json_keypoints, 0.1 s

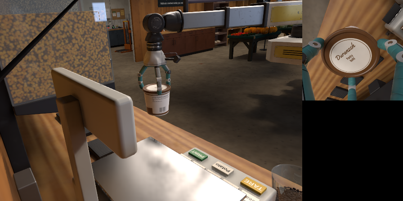R 331 701 253, 1 2 -100, -2 100 2, 110, tips 0 -67 147, 53 29 147, -54 30 147. Camera -351 1235 526, 75 -56 -36, -61 -79 -6
{"arm": {"points": [330.3, 699.0, 373.4, 332.1, 636.1, 252.3, 329.8, 766.0, 254.5], "thumb": [0.0, -67.0, 147.1], "index": [52.9, 28.5, 146.8], "middle": [-54.2, 29.5, 146.6]}}

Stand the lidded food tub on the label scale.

{"arm": {"points": [283.1, 723.5, 373.8, 284.3, 668.4, 252.7, 282.1, 783.2, 254.9], "thumb": [0.0, -45.0, 148.1], "index": [24.4, 14.2, 143.8], "middle": [-24.1, 12.7, 143.6]}}
